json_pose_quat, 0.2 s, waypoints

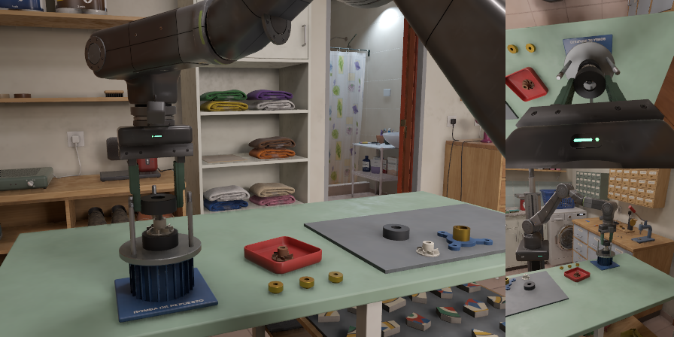R 502 511 161, 0 0 -100, -35 94 0, 56. Camera -165 350 318, 99 1 -16, 1 -100 -1
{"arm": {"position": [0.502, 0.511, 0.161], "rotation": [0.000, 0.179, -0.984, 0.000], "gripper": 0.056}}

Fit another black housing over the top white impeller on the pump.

{"arm": {"position": [0.503, 0.512, 0.158], "gripper": 0.048}}
